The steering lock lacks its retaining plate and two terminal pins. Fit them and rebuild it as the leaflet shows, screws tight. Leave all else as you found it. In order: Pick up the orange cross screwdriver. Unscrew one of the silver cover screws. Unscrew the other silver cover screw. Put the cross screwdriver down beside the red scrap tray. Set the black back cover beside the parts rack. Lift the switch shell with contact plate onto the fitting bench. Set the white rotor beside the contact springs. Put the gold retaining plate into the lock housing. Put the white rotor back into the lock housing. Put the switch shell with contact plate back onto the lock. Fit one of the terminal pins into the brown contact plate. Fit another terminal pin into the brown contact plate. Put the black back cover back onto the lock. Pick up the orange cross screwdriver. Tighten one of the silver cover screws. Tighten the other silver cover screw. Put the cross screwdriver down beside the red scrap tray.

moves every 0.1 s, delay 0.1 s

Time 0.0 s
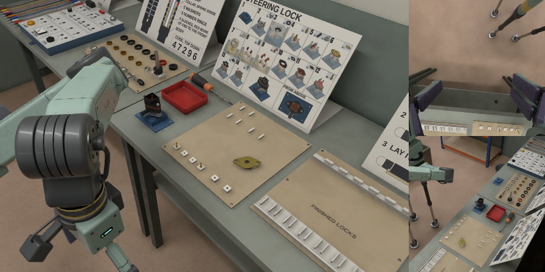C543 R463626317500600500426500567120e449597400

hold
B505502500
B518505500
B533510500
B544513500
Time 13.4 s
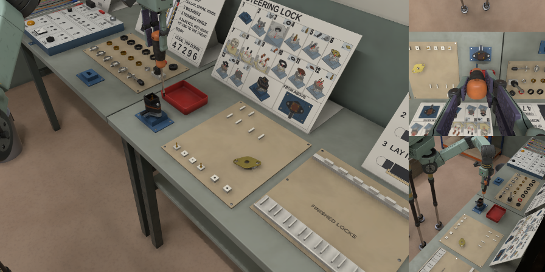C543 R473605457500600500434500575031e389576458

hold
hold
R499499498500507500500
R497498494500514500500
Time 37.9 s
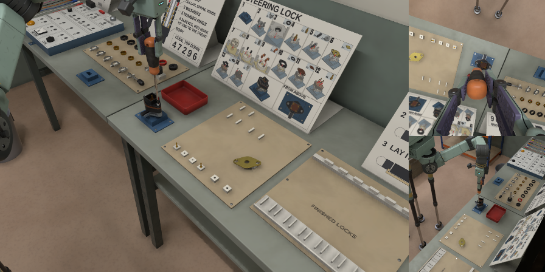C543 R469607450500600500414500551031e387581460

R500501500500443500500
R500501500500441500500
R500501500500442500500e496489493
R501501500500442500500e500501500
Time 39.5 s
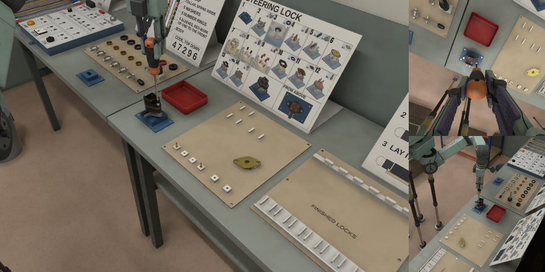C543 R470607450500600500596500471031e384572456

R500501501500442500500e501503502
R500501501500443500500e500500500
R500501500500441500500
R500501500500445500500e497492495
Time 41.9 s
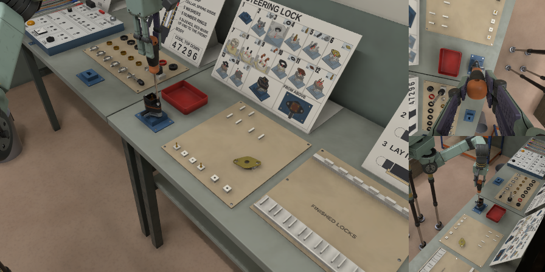C543 R470606449500600500433500425031e387580460

R499499500500559500500e500501500
R500500501500560500500e498497499
R500500501501559500500e500500500
R500500500500554500500e498498499
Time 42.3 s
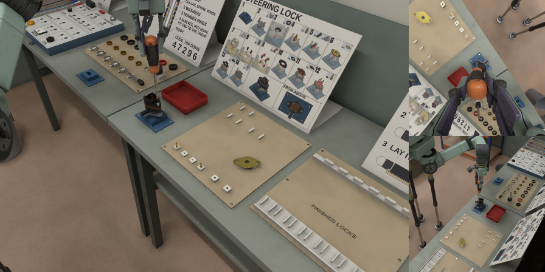C543 R470606450500600500400500504031e387580460

R500500500500535500500e497494497
R499499500500513500500
hold
R500500500
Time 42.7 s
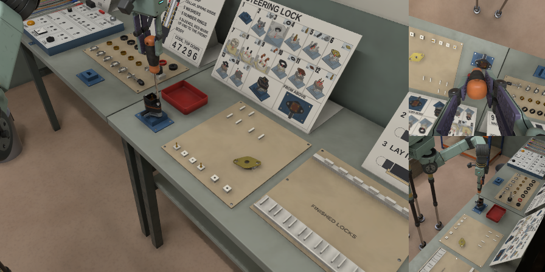C543 R469606450500600500415500553031e386579459

R500500500500500500500
R500503500
R500505500500496500500
R500504500500476500500
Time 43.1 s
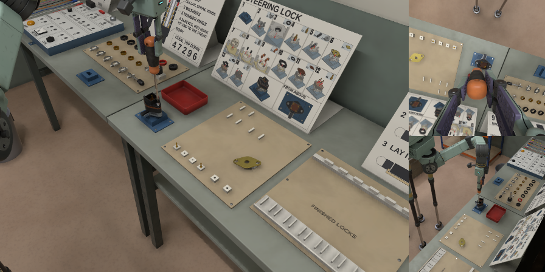C543 R469607450500600500415500553031e386579459

R500501499500454500500
R500501499500443500500
R500501500500441500500e495488493
R500501500500441500500e500500500
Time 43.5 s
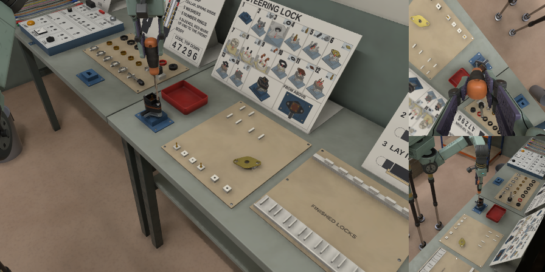C543 R469607449500600500401500489031e384573456

R501501500500441500500e500498499
R501501500500442500500e500498499
R500501500500441500500e500502501
R501501500500442500500e500501500
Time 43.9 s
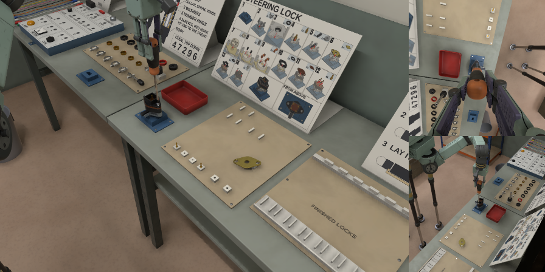C543 R470607449500600500445500416031e383572456

R501501501500441500500e500501500
R501501501500441500500e501503502
R500501501500441500500e500502502
R500501500500440500500e499500500
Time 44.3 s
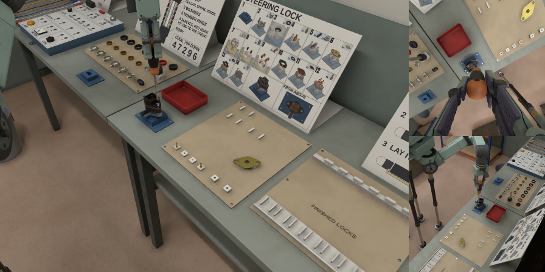C543 R470607450500600500529500404031e384573456

R500501500500441500500e499500500
R500501501500441500500e499499499
R500501501500440500500e500500500
R500501501500441500500e501503502
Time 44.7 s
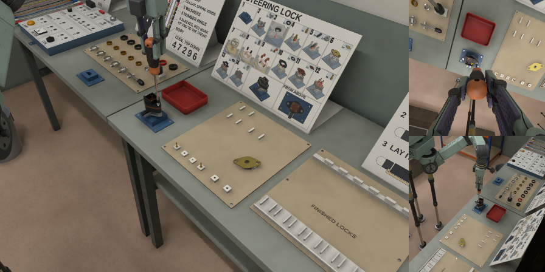C543 R470607450500600500592500462031e383572456

R500501500500442500500e500502501
R500501500500440500500e499500500
R500501500500440500500e499500500
R500501501500441500500e498496497
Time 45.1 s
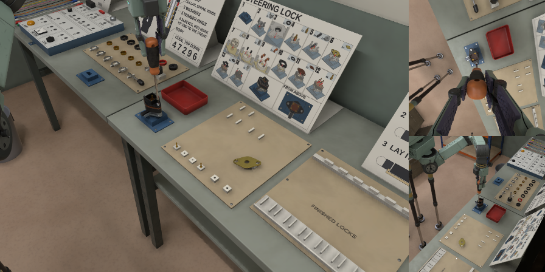C543 R470607450500600500589500547031e383572456

R500501501500445500500
R500498500500466500500
R500496500500491500500
R500496500500522500500
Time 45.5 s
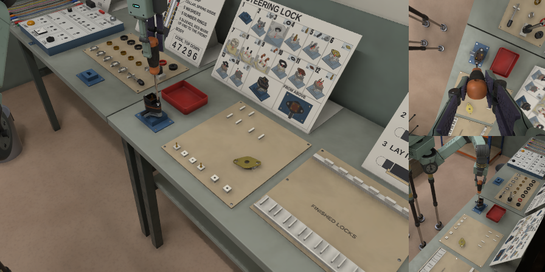C543 R470607450500600500544500590031e382568453

R500497500500546500500e507521514
R501499500500556500500
R501500500500560500500e508518510
R500500500500558500500
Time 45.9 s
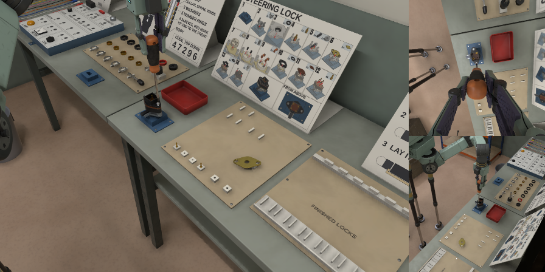C543 R470606450500600500590500544031e385575457

R500500499500559500500
R501500499500558500500e504508504
R501500500501558500500e498495498
R499499499501559500500e499498499
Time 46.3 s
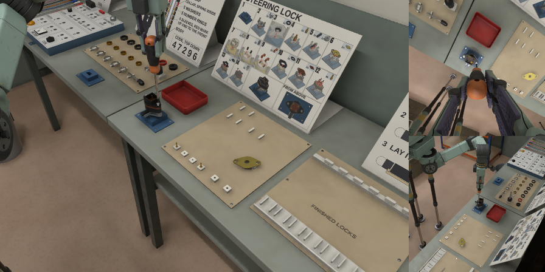C543 R470606450500600500591500458031e388581460

R499500499500558500500e500501500
R500501500500558500500e500500500
R500500500500557500500e501501501
R500499499500558500500e500500500
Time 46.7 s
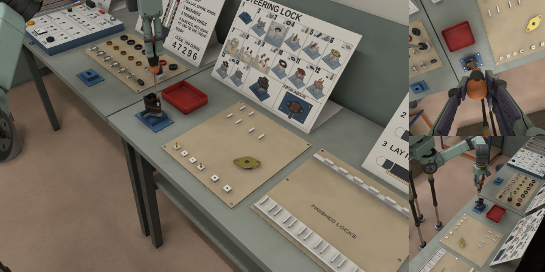C543 R470606450500600500526500404031e387580460

R500500500500559500500e499499499
R499500500500558500500e499500500
R499500500500558500500e499499500
R500500500500559500500e501502501
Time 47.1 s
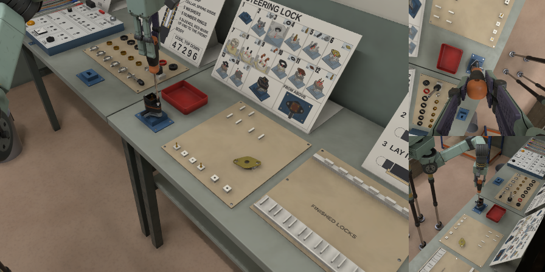C543 R470606449500600500443500418031e387580460

R500500500500559500500e500500500
R500500500500558500500e499497499
R499499500500559500500e500499500
R499499501500560500500e500499499
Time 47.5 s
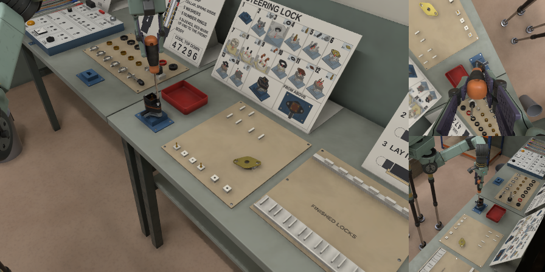C543 R469606449500600500400500491031e387580460

R500500501500555500500e501501500
R500500500500534500500
hold
hold
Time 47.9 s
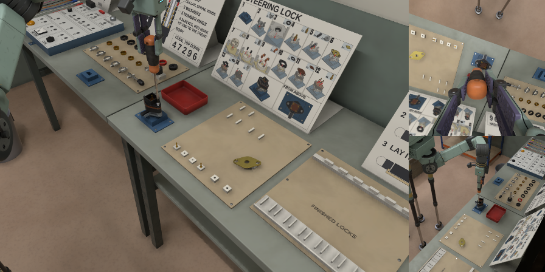C543 R469606450500600500414500552031e387581460

R500500500501500500500
hold
hold
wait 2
R499502500
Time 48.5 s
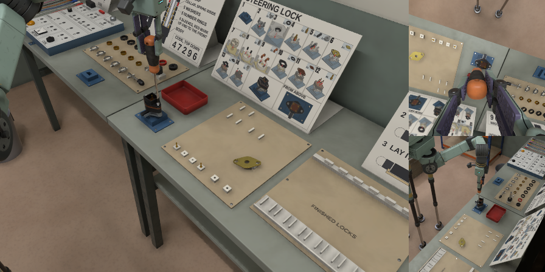C543 R469606450500600500415500552031e387581460

R500505500500496500500
R500504500499476500500
R501502500500455500500
R500501500500444500500
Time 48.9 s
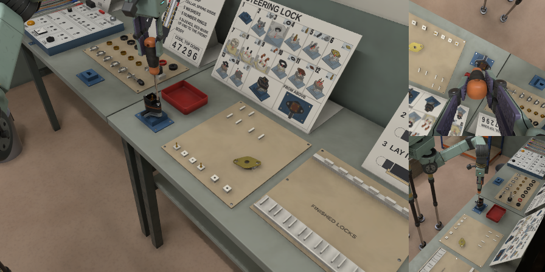C543 R469607450500600500405500530031e386580460

R501501500500443500500
R500501500500441500500e495487493
R500501500500441500500e498497498
R501501500500441500500e499500500
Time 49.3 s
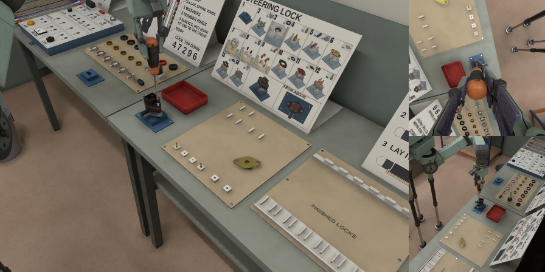C543 R469607449500600500415500448031e383572456

R501501500500442500500e500501500
R501501500500442500500e501503502
R500501500500442500500e499499499
R501501501500441500500e499499500
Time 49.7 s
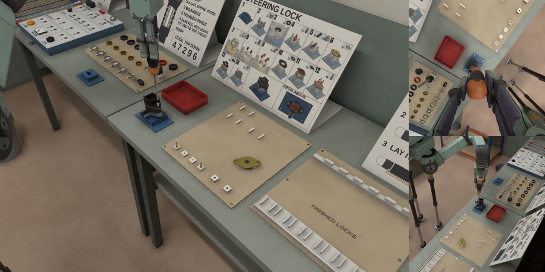C543 R470607449500600500484500401031e384573456

R500501501500441500500e500502501
R500502501500443500500e499501501
R500502500500441500500e499502501
R500501500500442500500e499500500
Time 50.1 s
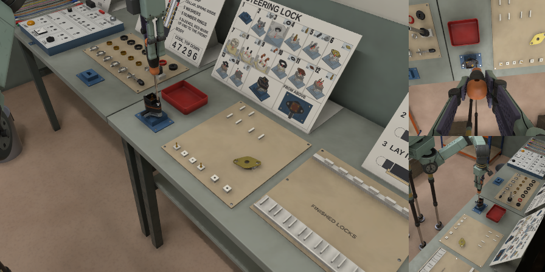C543 R470607450500600500566500424031e384572456

R500501501500442500500e499499499
R500501501500441500500e500501500
R500501500500441500500e501503502
R500501500500442500500e499498499
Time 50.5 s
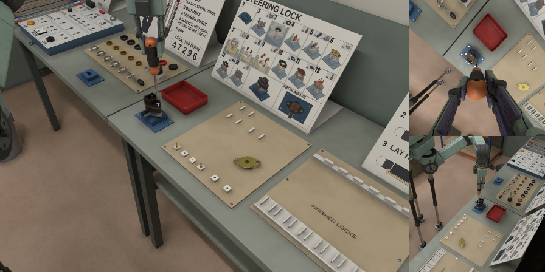C543 R470607450500600500600500502031e383572456

R500502500500443500500e499499499
R499501500500443500500e498495497
R500501501500446500500
R500501501500466500500
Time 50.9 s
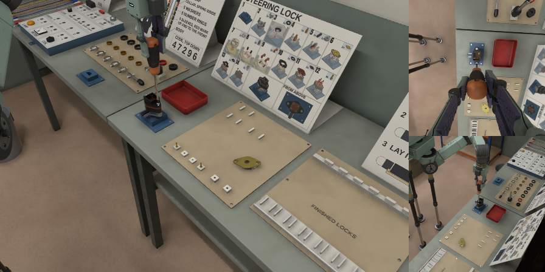C543 R470607450500600500564500577031e383571455

R500501500500488500500
R500501500500498500500
hold
hold
R500498500
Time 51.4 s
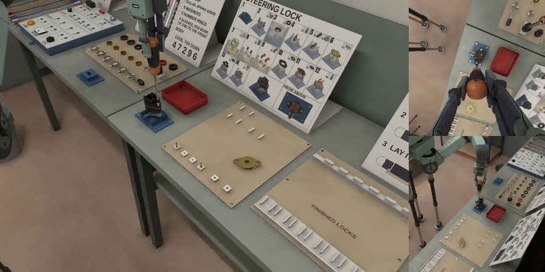C543 R470607450500600500547500588031e382567453

R500494500500504500500
R500490500500524500500
R501490500500546500500
R501496500500557500500e511523514
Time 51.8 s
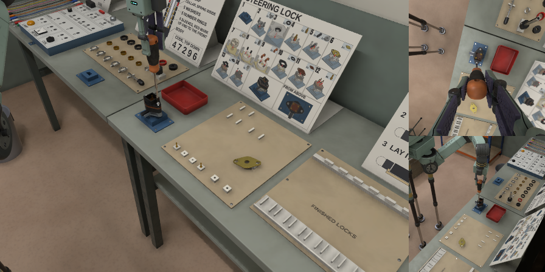C543 R470605450500600500559500581031e382568453

R500501500500558500500e511526515
R499500500501558500500
R499498501501557500500e505510505
R497498503500557501500e501505502
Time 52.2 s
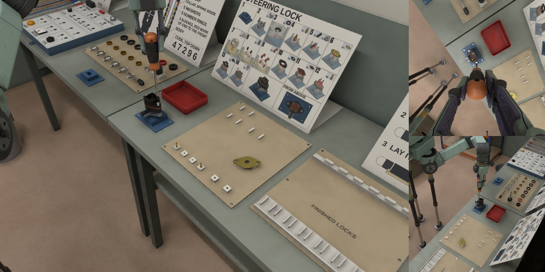C543 R470604450501600500600499508031e387578459

R495499505500556501500e497501500
R494500506500557500500e493498499
R493500506500558500500e492499499
R493499506500558500500e492501500
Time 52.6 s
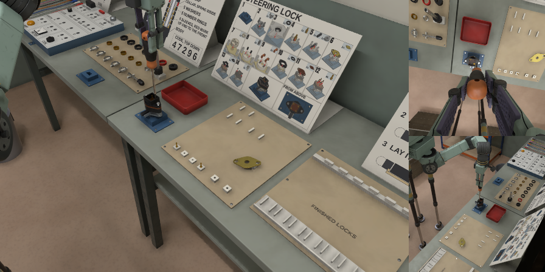C543 R468603452500600500572500430031e386579459

R493500507500557500500e491497498
R493500507500558500500e492501500
R492499507500558500500e493503501
R492500508500559500500e492499499
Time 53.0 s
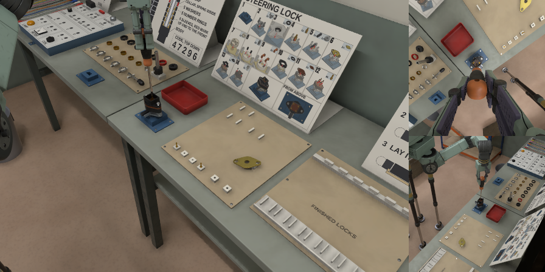C543 R465603455500600500495500400031e382579459

R493500507500557500500e492500499
R493500507500558500500e493500499
R493500507500558500500e492497498
R493500506500559500500e494501500
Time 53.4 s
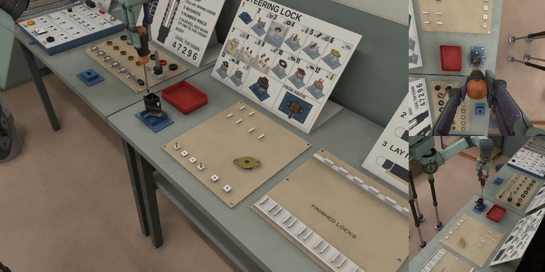C543 R462603458500600500421500439031e379579459

R494501505500559500500e495502500
R497504503500557500500e496499499
R499505501500559500500e499503501
R500505500501559500500e499502501
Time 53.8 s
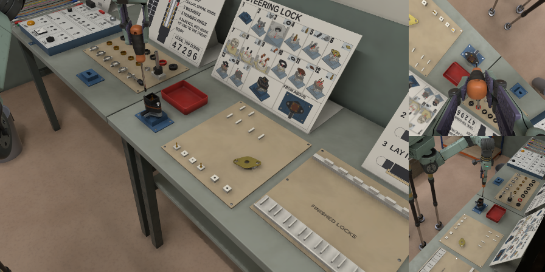C543 R459604460500600500402500520031e377579459

R500505501501557500500e501507503
R500503501500557500500e501505502
R500502500500553500500e502504502
R500500500500534500500
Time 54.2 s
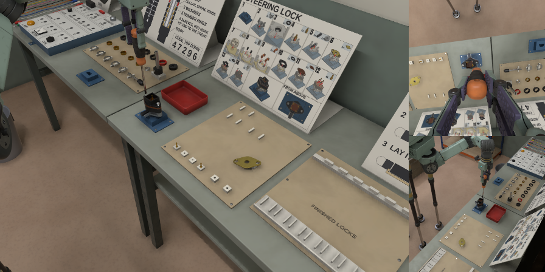C543 R459606460500600500453500588031e377582460

hold
R501500500500502500500
hold
hold
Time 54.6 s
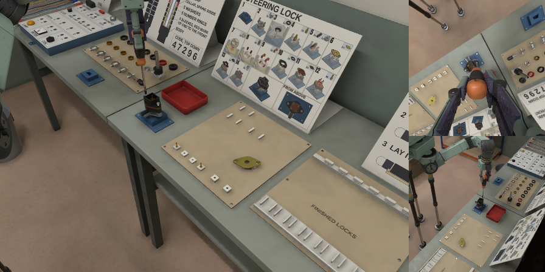C543 R459606460500600500482500598031e377583460

R500500500
R500502500
R500504500
R500506500500496500500
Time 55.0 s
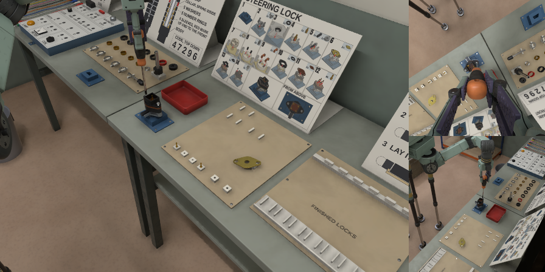C543 R460607460500600500482500598031e377583460

R500504500500476500500
R500502500500454500500e492482491
R500502500500443500500
R499502500500439500500
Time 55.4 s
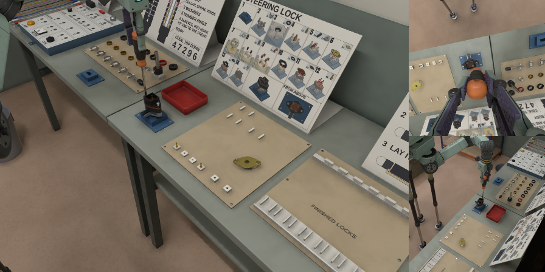C543 R460608460500600500440500580031e376580459

R499501500500440500500
R500501500500441500500e497489493
R500501500500441501500e501500500
R500501500500440500500e502504503
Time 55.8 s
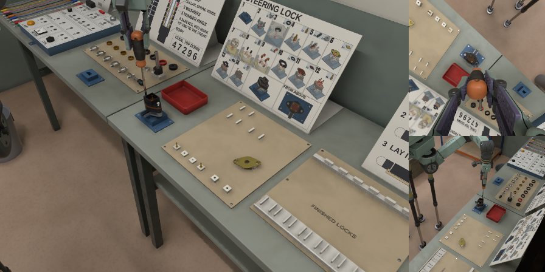C543 R459608460500600500400500503031e373572454

R500501500500441500500e499499499
R500501499500441500500e500499499
R501501500500440500500e500501500
R501501500500440500500e500500500
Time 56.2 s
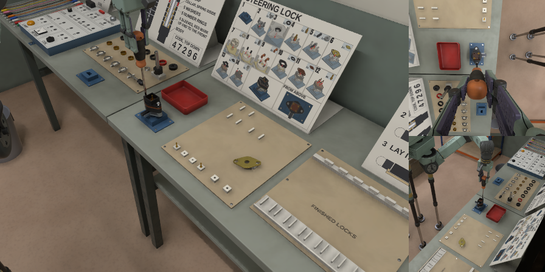C543 R459608460500600501434500425031e373572454

R501501500500441500500e500502501
R500501500500441499500e500503502
R500501500500441499500e499501501
R501501500500441499500e499501501
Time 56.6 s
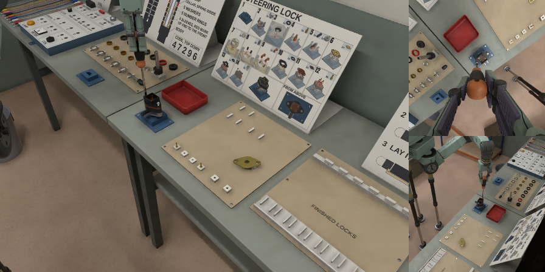C543 R459608460500600500515500401031e373573455

R501501500500440500500e500500500
R501501501500441500500e499499499
R501501501500440500500e499501500
R501501500501440500500e500504502
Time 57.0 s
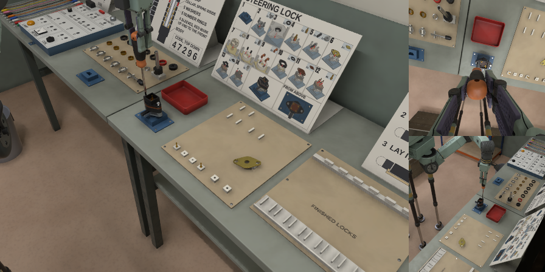C543 R460608460500600499587500450031e373572454

R500501500501440500500e499502501
R500501501501442500500e499501500
R500501501500441500500e498499499
R500501501500440500500e498497498
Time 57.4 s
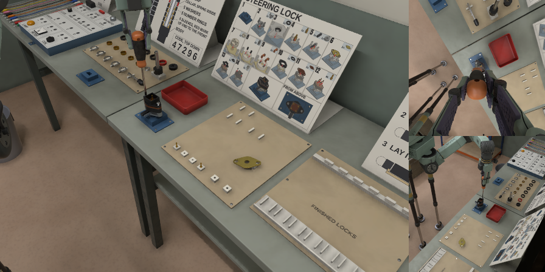C543 R460608460500600500593500536031e373573455

R500501501501441500500e498495497
R500501500501445500500e498495497
R500501501500465500500
R500501501500486500500
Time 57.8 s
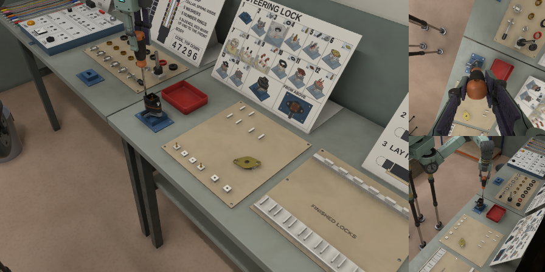C543 R460608460500600500538500593031e373571454

hold
hold
R500498500
R500496500500505500500
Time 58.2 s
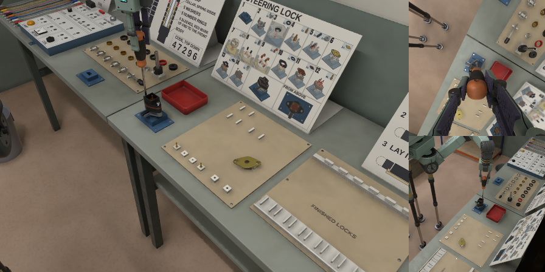C543 R460608460500600500533500594031e373570453

R500496500501525500500
R500498500501546500500e506520512
R501499500500556500500
R501500500500559500500
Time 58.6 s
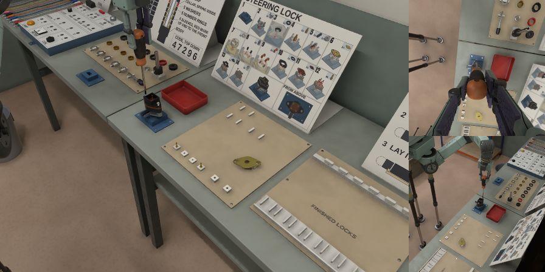C543 R460607460500600500572499570031e374574456

R500500500500559501500e505512507
R500500499500559501500e504507504
R500499499500558500500e500500500
R500500499500559500500e500501500
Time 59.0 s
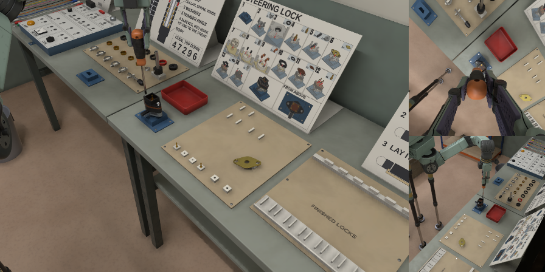C543 R460606460500600500599500490031e377580459

R500500500500558500500e500500500
R500500500500559500500e498498499
R500500500500558500500e499500500
R499500500500558500500e499500500
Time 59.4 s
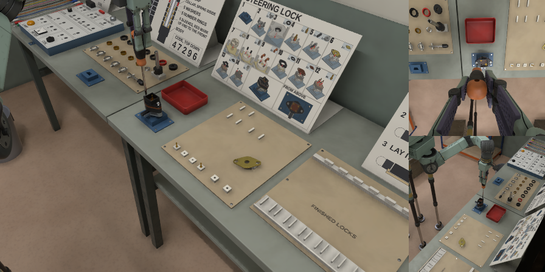C543 R460607460500600500556500417031e376580459

R500500500500558500500e499500500
R500499500500559500500e501502501
R500499500500558500500e500500500
R499500500500559500500e499499499
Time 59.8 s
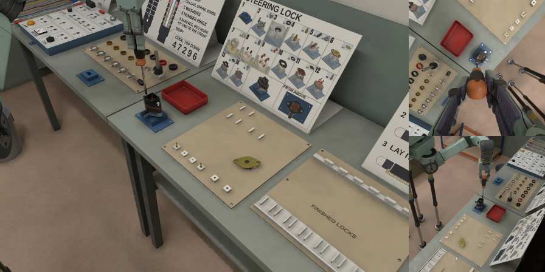C543 R460606460500600500472500404031e376581459

R499500500500558500500e499498499
R500500500500559500500e499498499
R500500500500558500500e501502501
R500500500500559500500e500500500
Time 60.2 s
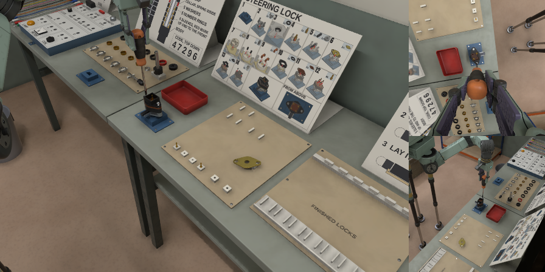C543 R459607460500600500409500459031e376580459

R500500501500558500500e501502501
R500499501500556501500e500498499
R500500500500535500500
hold
